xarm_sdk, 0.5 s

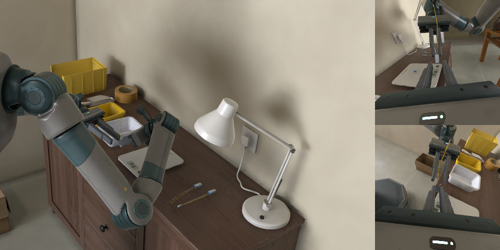R 437 -387 130, 41 66 -63, 88 -46 10, 12. L 467 -336 115, -49 -85 -21, -87 50 0, 30. Camera -1080 -758 1114, 86 8 -50, 14 -99 8
right.set_servo_cartesian([436.6, -387.1, 130.1, 171.4, -50.6, 69.0])
right.set_gripper_position(83)
left.set_servo_cartesian([466.6, -336.2, 115.3, 179.7, -78.0, -119.7])
left.set_gripper_position(199)

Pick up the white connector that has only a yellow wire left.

right.set_servo_cartesian([454.1, -357.1, 135.4, 180.1, -56.7, 59.9])
right.set_gripper_position(0)
left.set_servo_cartesian([466.7, -336.2, 115.2, 179.7, -78.0, -119.7])
